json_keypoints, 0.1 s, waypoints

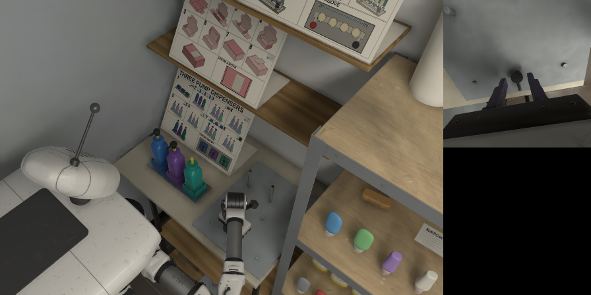R 551 -159 50, -1 0 -100, 2 -100 0, 43. Base. Camera 5 -603 1423, 46 43 -78, 67 -74 -1
{"arm": {"points": [552.3, -158.7, 170.1, 550.8, -127.6, 50.0, 551.9, -190.1, 50.1]}, "base": [0.0, 0.0, 0.000]}

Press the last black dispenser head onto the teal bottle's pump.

{"arm": {"points": [552.4, -158.3, 170.6, 551.0, -127.3, 50.6, 552.1, -189.8, 50.7]}, "base": [0.4, -0.2, 0.001]}
